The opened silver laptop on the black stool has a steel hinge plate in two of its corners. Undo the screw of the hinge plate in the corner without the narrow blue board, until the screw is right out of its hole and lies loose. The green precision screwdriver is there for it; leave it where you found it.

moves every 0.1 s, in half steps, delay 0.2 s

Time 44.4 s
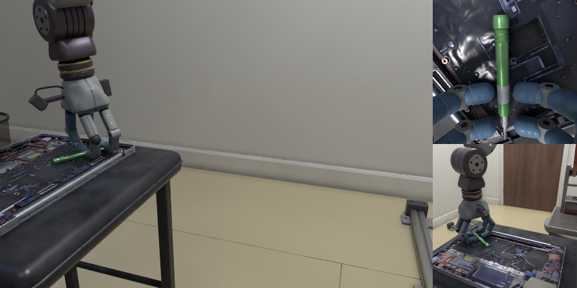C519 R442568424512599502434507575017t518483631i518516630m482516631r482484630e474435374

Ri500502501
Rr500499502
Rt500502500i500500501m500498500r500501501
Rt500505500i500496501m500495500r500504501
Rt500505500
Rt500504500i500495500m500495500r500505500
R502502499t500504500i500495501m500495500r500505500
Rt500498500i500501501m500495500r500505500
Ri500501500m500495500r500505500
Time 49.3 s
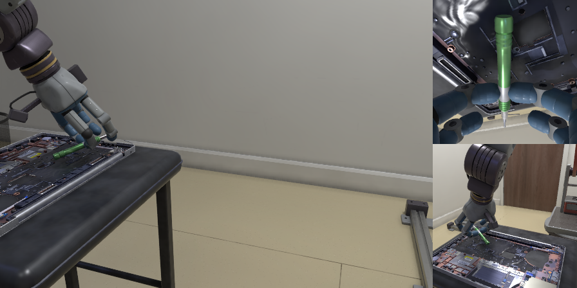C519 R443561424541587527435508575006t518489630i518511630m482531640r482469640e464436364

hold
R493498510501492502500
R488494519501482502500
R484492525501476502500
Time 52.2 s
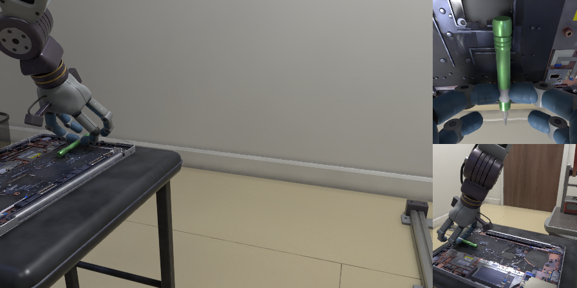C519 R433564438517588545406500535006t518489629i518511630m482532640r482469640e467438366

Rm500497492r500503492
Rt500497500m500492495r500508495
Rt500498500m500490498r500510498
R499500504t500497500m500490499r500510499
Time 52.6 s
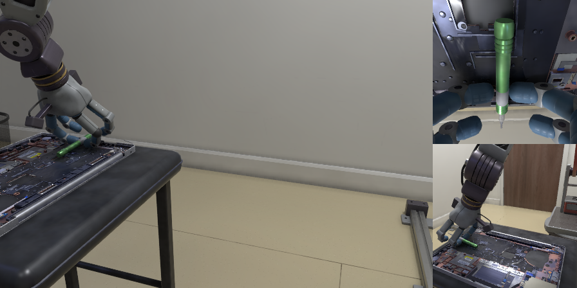C519 R433565438517588545406500535013t518483630i518512631m482529632r482471631e467439366

R501500504m500490499r500511500
Rt500498500m500495500r500505500
Rm500495500r500504500
Rt500507497i500494495m500491495r500508495
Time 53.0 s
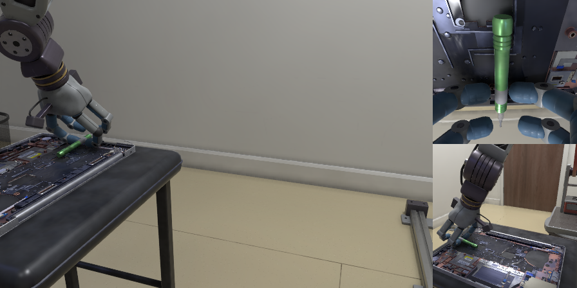C519 R434565439517587545406500535016t518480630i518512631m482518630r482483631e467439366

Rt500513494i500486490m500483490r500517490
R501500498501502502500t500514494i500485490m500483490r500517490
R503500497503508505500t500508497i500486495m500492497r500508497
R504498495501508504500t500503499i500492499m500501502r500500502
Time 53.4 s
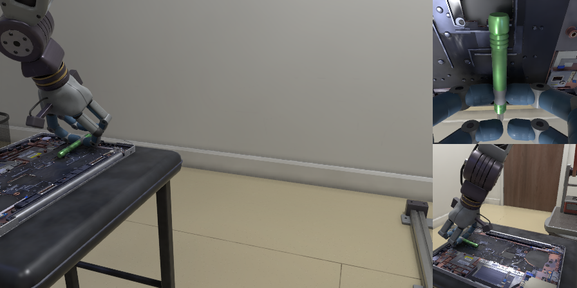C519 R434565439516587546406499535005t518486628i518507627m482507624r482493624e467439366

Rt500499501i500498502m500507504r500494504
R500500500500502500500m500507504r500493504
Ri500499500m500506503
hold
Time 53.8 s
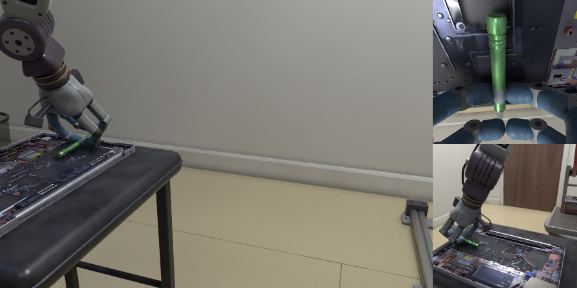C519 R434565438517587546408497539007t518484630i518507630m482511628r482489628e467438366

Rt500501500i500499500m500502501r500498501
hold
Rt500503498i500496498m500498499r500502499
Rt500505497i500492496m500494497r500506497
Rt500507496i500489493m500491495r500509495
Ri500490494
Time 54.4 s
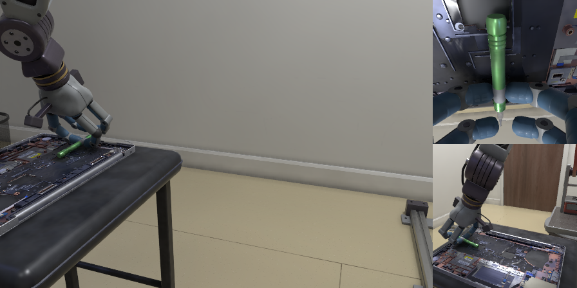C519 R434565438517587545408497539007t518484630i518507630m482513629r482487629e467438366

Rt500508496i500489494m500494498r500505498
Rt500508497m500497500
hold
hold
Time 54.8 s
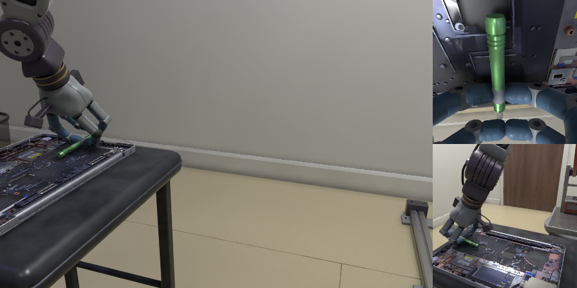C519 R434565438517587546408497539005t518485630i518506630m482506627r482493627e467438366

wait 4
Rm500497501r500503501
Rm500505503r500496503
Rm500505503r500495503
Rm500505503r500495503
hold
Rm500502502r500498502
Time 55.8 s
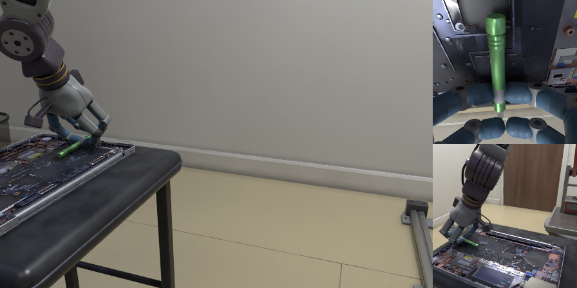C519 R434565438517587545408497539005t518485630i518506630m482510630r482490630e467438366

Rm500502502r500498502
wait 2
R500488500
R500474500
R500468500
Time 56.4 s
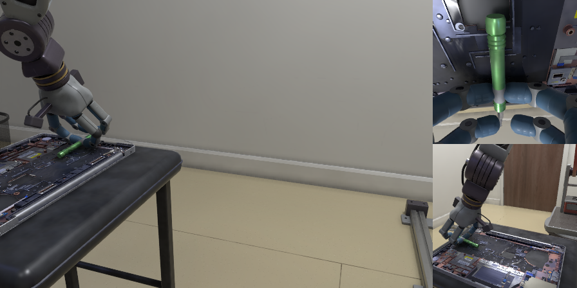C519 R434565438517587545408497539005t518485630i518506630m482513633r482487633e467437366

R500474500
R500486500
hold
hold
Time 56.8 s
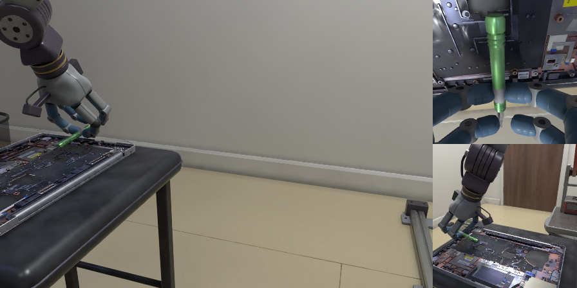C519 R434559438517587546408497539005t518485631i518506630m482513633r482487633e466431367

hold
Rm500499501r500501501
Rm500503502r500497502
hold
Rm500504502r500496502
Rm500503502
Rr500498502
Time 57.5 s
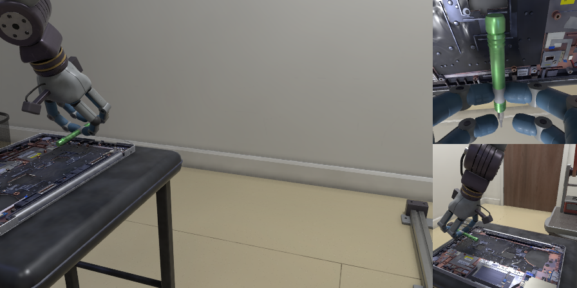C519 R434559438517587546408497539005t518485631i518506630m482516635r482484635e466431367

Rm500502502
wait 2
R513502491491504502500
R528506481481508501500
R540508470472512502500
R545510461465516506500
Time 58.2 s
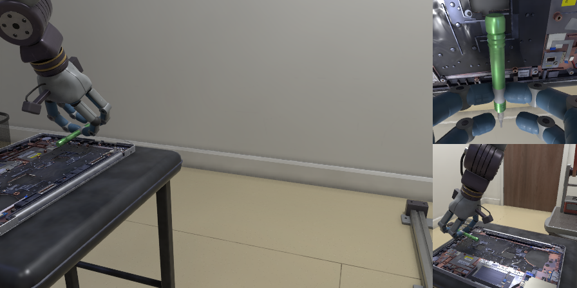C519 R436559436517589541409498541005t518485631i518506630m482519638r482482637e467429369

R540506455459518511500
R529500456460518517500
R518490459462516522500
R508484465466516525500
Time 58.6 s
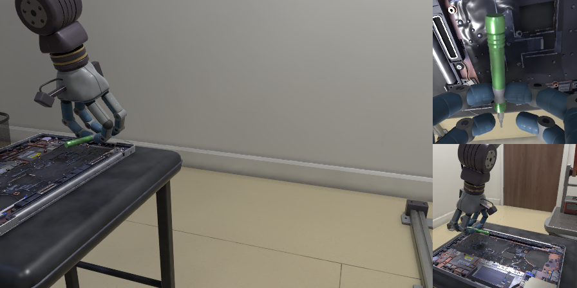C519 R444561427515598515414505551005t518485631i518506630m482519638r482482637e472423375

R499478475470518531500
R492474485473518534500
R488468499479518536500
R487462509486520535500
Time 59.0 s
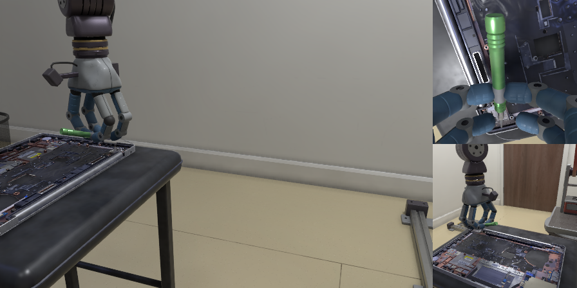C519 R445558419495600492421501561005t518485631i518506630m482519638r482482637e480416382

R487456523491522537500
R490456533496524536500
R497464539496526536500
R506476537493528538500
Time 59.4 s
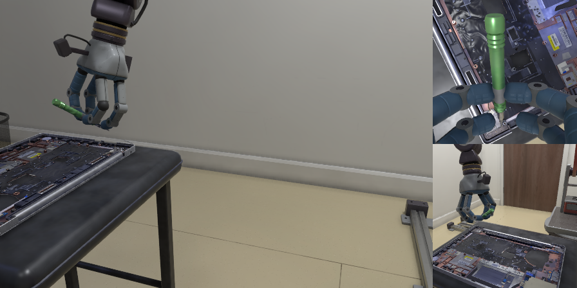C519 R442549422467594486433487573005t518485631i518506630m482519638r482482637e488410387

R514500523483528537500
R519520506473526534500
R520528495469522535500
R523524492470520537500
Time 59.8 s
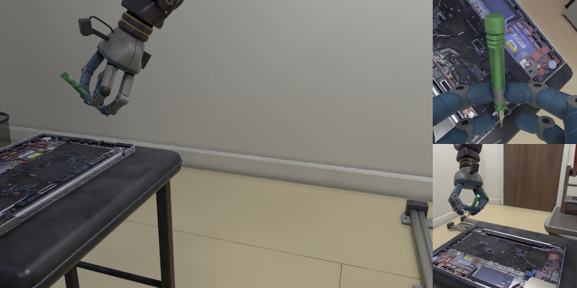C519 R443546427442581488454480586005t518485631i518506630m482519638r482482637e498415392

R525522493470520539500
R528516498472520540500
R529510500476520539500
R531504501481518536500
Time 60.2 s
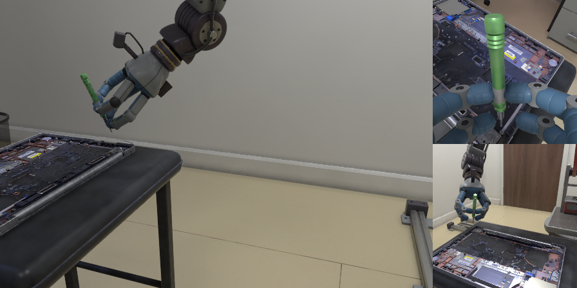C519 R447551426420558483472490596005t518485631i518506630m482519638r482482637e510432394

R527502502485514529500
R520500504492510521500
R510500501497506512500
R504500501499502504500
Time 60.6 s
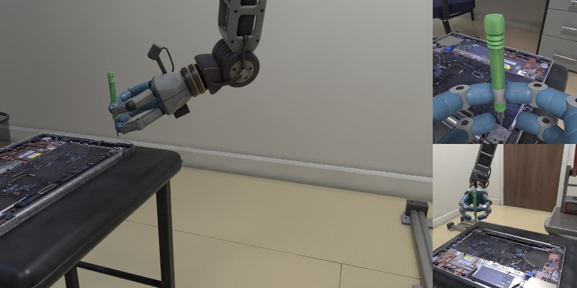C519 R452551426407536487486498599005t518485631i518506630m482519638r482482637e519444393

hold
hold
R499508498
R497518495
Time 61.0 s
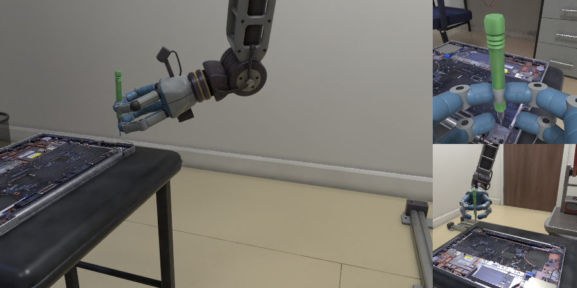C519 R453551426406533489487498599005t518485631i518506630m482519638r482482637e519445393

R497520495
R497516497
R499510498
hold
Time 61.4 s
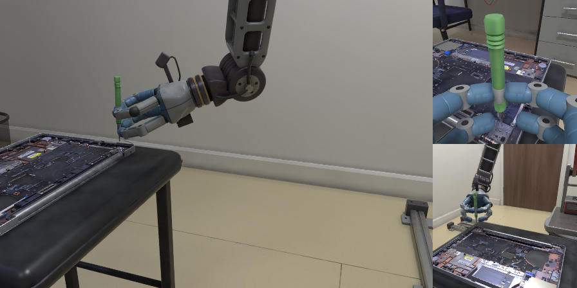C519 R452554425406533488487498599005t518485631i518506630m482519638r482482637e519449392

hold
hold
R498504499
R498508501
R498506499
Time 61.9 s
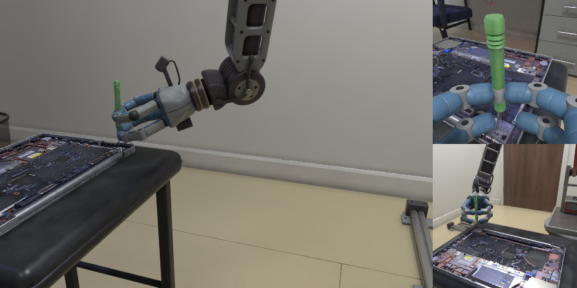C519 R452555425406533489487498599005t518485631i518506630m482519638r482482637e519450391

R498502499
hold
R500502500
R500502500
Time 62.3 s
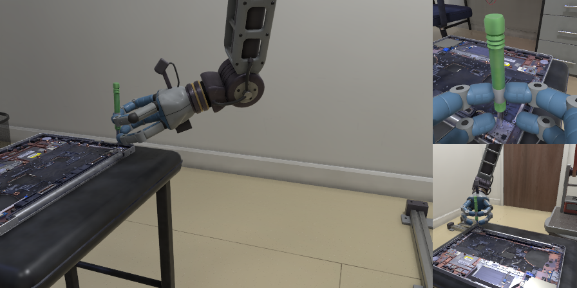C519 R452556425406533489487498599005t518485631i518506630m482519638r482482637e519451391

R500502500
hold
R498502499
hold
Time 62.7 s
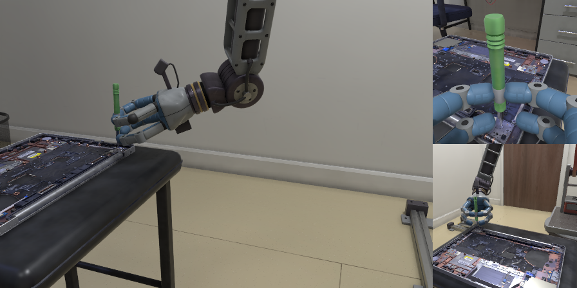C519 R452556425406533489487498599005t518485631i518506630m482519638r482482637e519451390

R500500500
hold
hold
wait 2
R500502500
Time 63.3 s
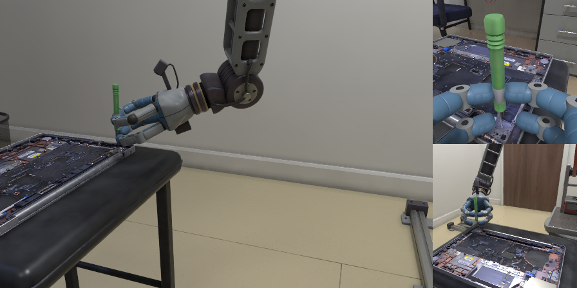C519 R451556425406533489487498599005t518485631i518506630m482519638r482482637e519452390

hold
R498502499
hold
hold
hold
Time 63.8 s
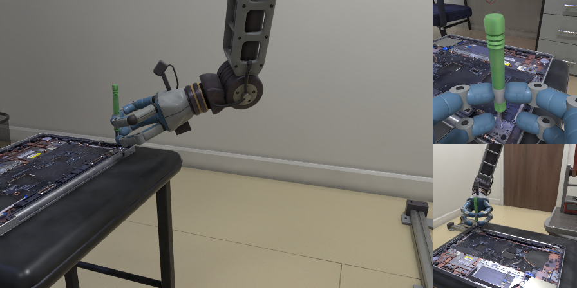C519 R451557425406533489487498599005t518485631i518506630m482519638r482482637e519452390

hold
R500502500
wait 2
R498500499
R498502499
hold
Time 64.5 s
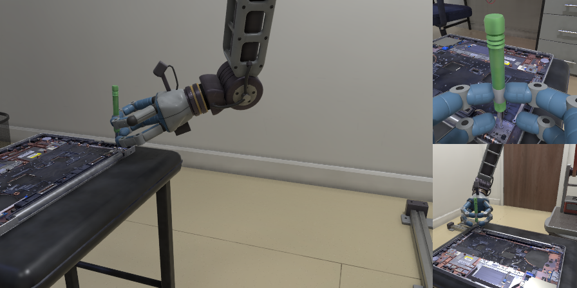C519 R451557425406533489487498599005t518485631i518506630m482519638r482482637e519452390

hold
hold
R500500500500500494500
R502500501502500480500
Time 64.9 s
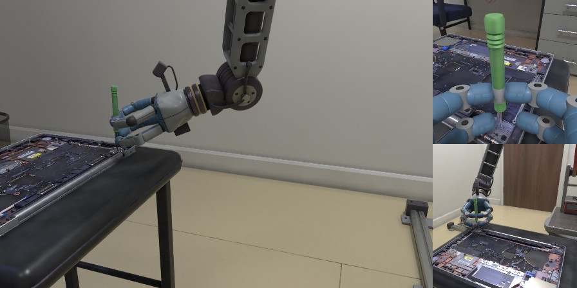C519 R451557425406533489487498599005t518485631i518506630m482519638r482482637e519453390

R504500501504500472500
R504500501505500468500
R502500499503502468500
R502500499503502468500
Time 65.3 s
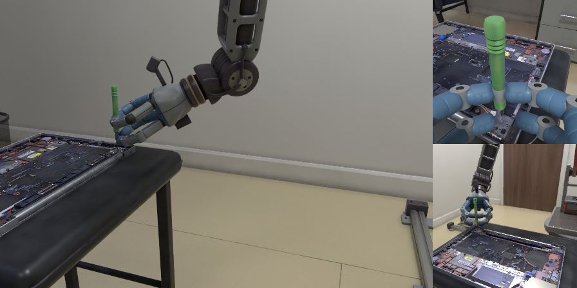C519 R452557426414549490487498599005t518485630i518506630m482519638r482482637e515441394

R502500501503500468500
R502498501503498468500
R502500501503500474500
hold
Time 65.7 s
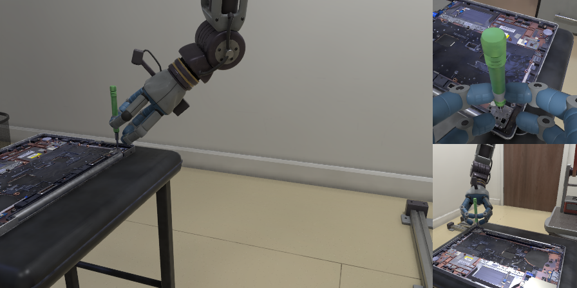C519 R453557426427568492487499599006t518485630i518506630m482519638r482482637e509428395

hold
R500502500
hold
R500500500500500492500
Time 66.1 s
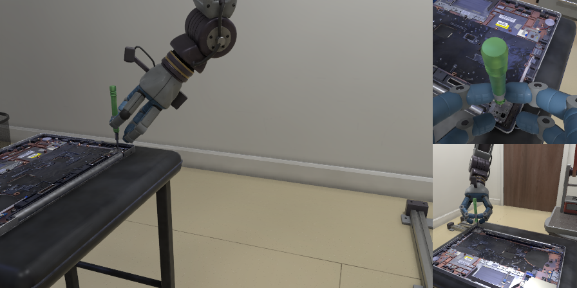C519 R453557426431572492488499599006t518485630i518507630m482519638r482482637e507425395

R502500499502500478500
R502498499503500470500
R500498500504500466500
R500500500504500466500
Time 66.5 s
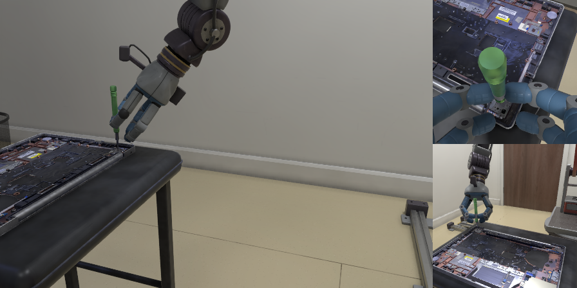C519 R454557426441581493487499599006t518485630i518507630m482519638r482482637e503420394

R501498498503500468500
R501500498504500472500
R501500498503500474500
R501500498503500482500
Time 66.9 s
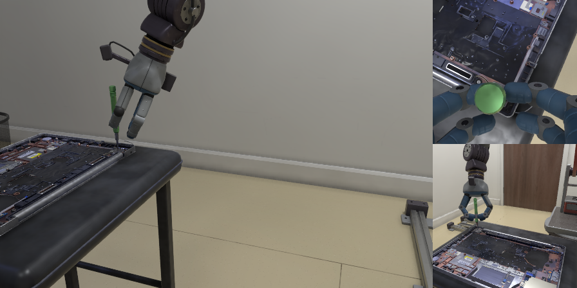C519 R455557426461592496487499599006t518485630i518507630m482519638r482482637e496414391

R500502500501500490500
hold
R499504498500500500500
hold
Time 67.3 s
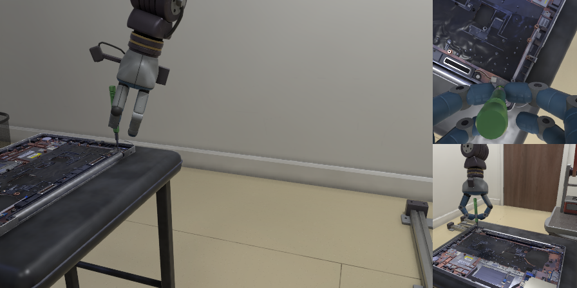C519 R455556426470595497487499599006t518485630i518507630m482519638r482482637e493412390

hold
hold
R502502499499500496500
R502500499499500489500
